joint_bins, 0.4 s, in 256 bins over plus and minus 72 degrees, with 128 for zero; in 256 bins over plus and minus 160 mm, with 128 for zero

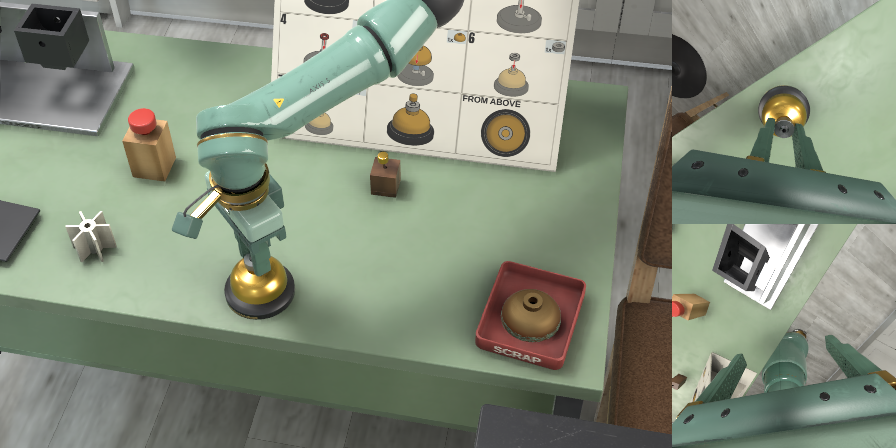R joints 108 25 -114 97 -104 83 -136, 468 -105 254, 0 0 -100, 0 -100 0, 110. L joints 53 36 -41 46 82 -98 -150, 544 438 71, 0 0 -100, 2 -100 0, 26. Torso joints 380. Base. Camera 853 1260 1114, -30 -58 -75, -85 52 -6

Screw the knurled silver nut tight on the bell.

128 128 128 128 128 128 128 255 129 130 123 130 132 129 112 83 128 128 128 128
